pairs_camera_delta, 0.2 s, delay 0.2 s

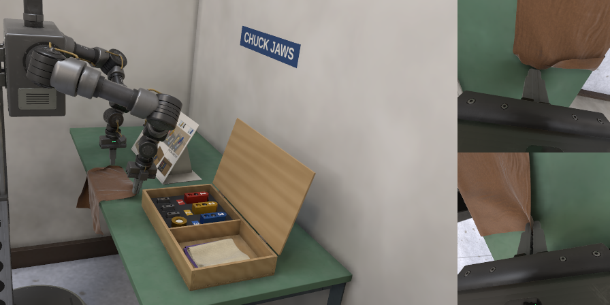R -371 151 1873, -31 85 43, 88 8 48, 2. L -527 41 2123, -11 93 36, -90 6 -43, 0. Base. Camera 880, 12 -93 -35

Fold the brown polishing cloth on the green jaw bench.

R: position x=+0 y=+0 z=+0 rotation rx=+0.0 ry=+0.0 rz=-0.1 grip=-2 | L: position x=+11 y=-5 z=-6 rotation rx=-0.8 ry=+0.2 rz=+0.2 grip=+40 | base forward=+0 left=+0 turn_left=+0.0
